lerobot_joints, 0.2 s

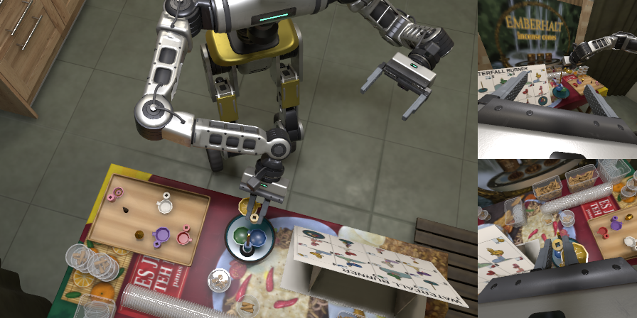R joints 92 29 -98 98 -131 94 106, 555 -170 979, 56 -39 -73, -58 -82 0, 20. L joints 6 41 21 130 -78 65 -36, 398 200 1128, 52 -84 -13, -85 -51 -13, 110. Torso joints 412. Camera 821 -287 2070, -36 10 -93, 26 97 0
{"right_j1.pos": 91.5, "right_j2.pos": 28.8, "right_j3.pos": -98.3, "right_j4.pos": 98.2, "right_j5.pos": -131.2, "right_j6.pos": 94.2, "right_j7.pos": 106.1, "right_grip.pos": 18, "left_j1.pos": 6.0, "left_j2.pos": 41.2, "left_j3.pos": 21.0, "left_j4.pos": 130.0, "left_j5.pos": -77.9, "left_j6.pos": 64.8, "left_j7.pos": -36.1, "left_grip.pos": 100, "t1.pos": 412.3}

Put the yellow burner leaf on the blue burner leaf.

{"right_j1.pos": 91.5, "right_j2.pos": 28.9, "right_j3.pos": -98.3, "right_j4.pos": 97.5, "right_j5.pos": -131.2, "right_j6.pos": 93.6, "right_j7.pos": 105.5, "right_grip.pos": 0, "left_j1.pos": 6.0, "left_j2.pos": 41.1, "left_j3.pos": 21.0, "left_j4.pos": 130.0, "left_j5.pos": -77.9, "left_j6.pos": 64.8, "left_j7.pos": -36.1, "left_grip.pos": 100, "t1.pos": 412.3}
